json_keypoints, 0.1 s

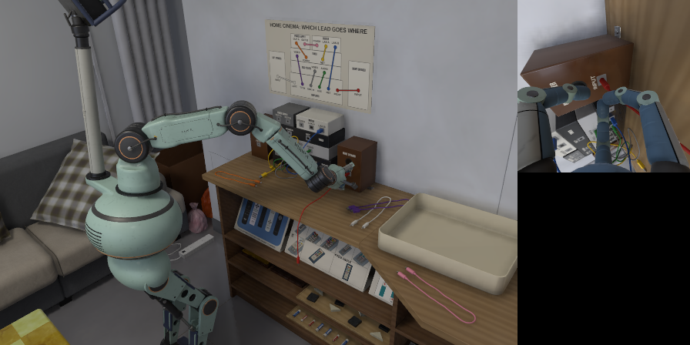R 609 -421 95, 90 21 -38, -43 58 -69, 13, tips 0 -29 133, 7 3 135, -6 2 135. Base. Camera -704 -1300 923, 62 64 -45, 69 -72 -7
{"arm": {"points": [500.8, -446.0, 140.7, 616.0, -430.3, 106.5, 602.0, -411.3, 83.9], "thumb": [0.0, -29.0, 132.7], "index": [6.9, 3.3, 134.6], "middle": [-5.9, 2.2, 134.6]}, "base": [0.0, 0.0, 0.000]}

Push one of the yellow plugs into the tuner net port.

{"arm": {"points": [454.2, -447.1, 165.6, 565.8, -431.6, 122.2, 553.5, -415.5, 104.7], "thumb": [0.0, -24.6, 132.7], "index": [4.3, 3.0, 132.8], "middle": [-3.2, 1.9, 133.1]}, "base": [-0.2, -0.1, 0.000]}
